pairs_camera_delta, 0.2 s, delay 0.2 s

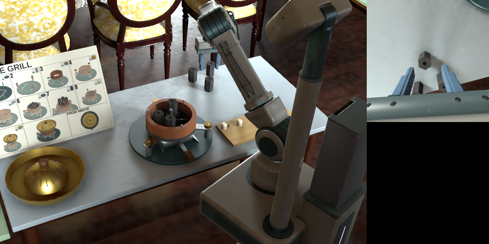R 99 -216 2069, -3 78 63, -97 12 -20, 50. Base. Camera 1259, 3 -77 -63

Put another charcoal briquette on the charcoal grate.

position x=+2 y=+20 z=+26 rotation rx=+0.4 ry=+1.4 rz=+0.9 | base forward=+0 left=+0 turn_left=+0.0
